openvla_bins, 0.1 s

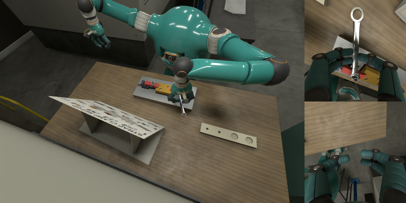R -295 -335 838, 10 53 84, -86 -39 34, 22, tips 0 -21 129, 12 19 130, -12 19 131. L 142 -2 679, 15 51 85, -98 16 8, 7, tips 0 13 130, 12 -12 131, -12 -11 131. Base. Camera 660, -9 -53 -84

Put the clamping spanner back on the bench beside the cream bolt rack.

128 128 128 128 128 128 46 128 128 128 128 128 128 128 128 128 129 129 127 128 128 128 0 128 128 128 128 128 128 128 128 128 128 128 128
